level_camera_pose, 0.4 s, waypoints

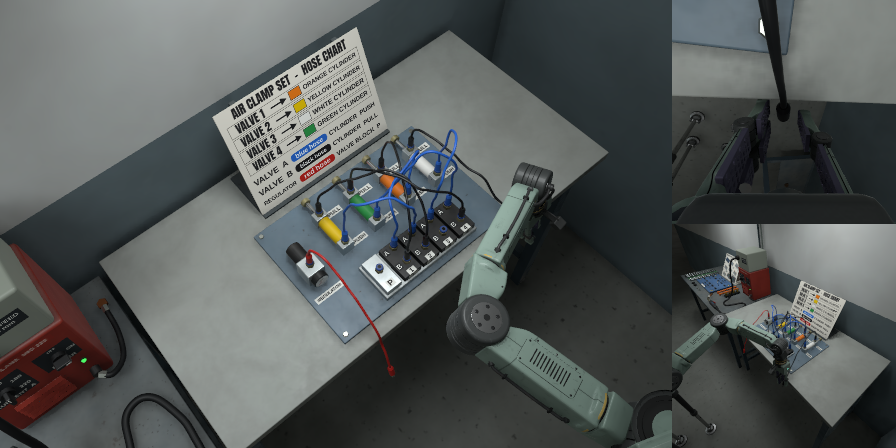R 411 1383 752, 21 98 6, 68 -19 71, 31. Base. Camera 2236, -4 87 49, 100 5 0
R603846438521598506568481571031 B500500500

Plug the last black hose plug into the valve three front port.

R603846438521598506568481571000
